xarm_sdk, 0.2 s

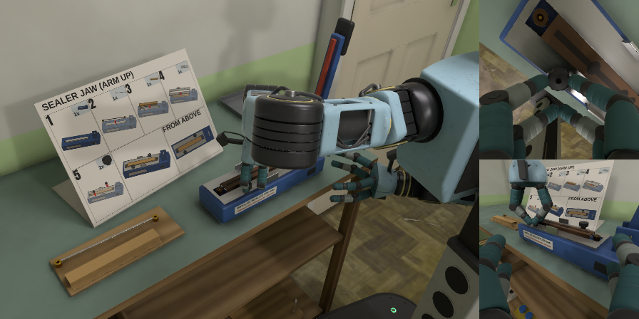R 206 196 92, 56 83 -2, 83 -56 1, 112, tips 19 -66 131, 19 66 131, -19 66 131, -19 -66 131. L 253 391 86, 0 0 -100, 83 -56 0, 19, tips 19 17 131, 19 -19 131, -19 -6 127, -19 6 127. Base. Camera -430 750 757, 71 -33 -62, -39 -92 4
right.set_servo_cartesian([205.7, 195.8, 92.4, 160.3, -89.1, 75.9])
right.set_gripper_position(850)
right.move_thumb(18.6, -65.9, 131.1)
right.move_index(18.6, 65.7, 131.2)
right.move_middle(-18.6, 65.7, 131.2)
right.move_ring(-18.6, -65.8, 131.2)
left.set_servo_cartesian([253.4, 390.6, 86.3, -179.9, 0.2, 55.9])
left.set_gripper_position(148)
left.move_thumb(19.0, 16.9, 130.8)
left.move_index(18.6, -18.8, 130.8)
left.move_middle(-18.6, -6.1, 127.1)
left.move_ring(-18.6, 6.5, 127.0)
base.move(0.0, 0.0, 0.0)

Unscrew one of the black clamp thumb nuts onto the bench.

right.set_servo_cartesian([205.2, 195.8, 92.5, 153.5, -89.1, 82.7])
right.move_thumb(18.6, -65.8, 131.2)
right.move_ring(-18.6, -65.7, 131.2)
left.set_servo_cartesian([259.0, 387.7, 86.6, -179.9, 0.2, 77.4])
left.set_gripper_position(34)
left.move_thumb(18.1, 5.9, 126.8)
left.move_index(18.6, -2.8, 124.8)
left.move_middle(-18.6, -3.1, 126.1)
left.move_ring(-18.6, 4.5, 126.0)
base.move(-0.2, 0.0, 0.0)
